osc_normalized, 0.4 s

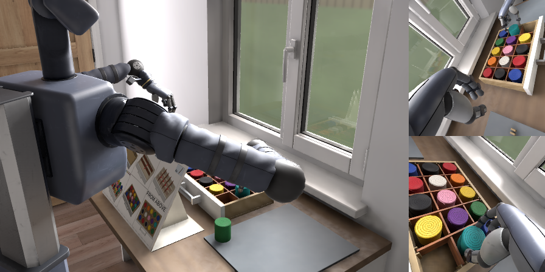R 533 -257 91, -3 26 -96, 98 18 1, 30, tips 15 16 124, 15 76 125, 6 45 63, -10 43 55, -22 42 50. L 654 158 243, 2 -9 -100, -31 95 -9, 16, tips 15 -31 125, 24 -62 125, 7 -63 125, -10 -40 66, -21 -39 60. Camera -529 -745 753, 79 48 -38, 51 -86 -2

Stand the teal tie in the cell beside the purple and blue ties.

[0.002, 0.001, -0.033, 0.000, 0.000, 0.000, 0.69, 0.000, 0.000, 0.000, 0.000, 0.000, 0.000, 0.000, 0.000, 0.000, 0.000, 0.000, 0.000, 0.000, 0.000, 0.000, 0.000, 0.000, 0.000, 0.000, 0.000, 0.000, 0.67, 0.000, 0.000, 0.000, 0.000, 0.000, 0.000, 0.000, 0.000, 0.000, 0.000, 0.000, 0.000, 0.000, 0.000, 0.000]
